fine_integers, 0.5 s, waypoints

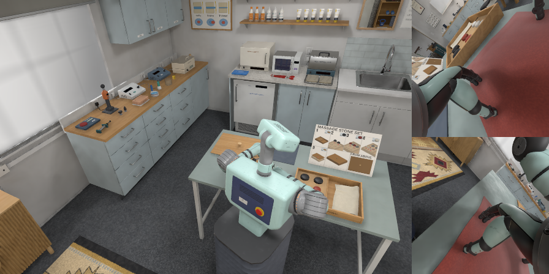R 326 191 14, 0 0 -100, -28 96 0, 64, tips 13 0 104, 18 77 105, 3 77 105. L 513 244 14, 0 0 -100, -28 96 0, 65, tips 12 0 104, 18 -78 105, 3 -78 105. Base. Camera -720 -444 1296, 56 61 -57, 70 -71 -6
32621,19076,1427,4359,-31082,-63,6441,1263,29,10424,1756,7716,10535,334,7743,10494,51322,24391,1431,-4362,31064,-15,6512,1236,-13,10404,1777,-7784,10513,317,-7786,10502,0,0,0

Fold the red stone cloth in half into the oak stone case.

32655,19078,1252,4226,-31080,67,4309,1249,949,10406,1755,6962,10517,329,7122,10493,51362,24414,1307,-4174,31138,4,4056,1238,-1019,10389,1775,-6805,10503,315,-7140,10498,-11,-2,0
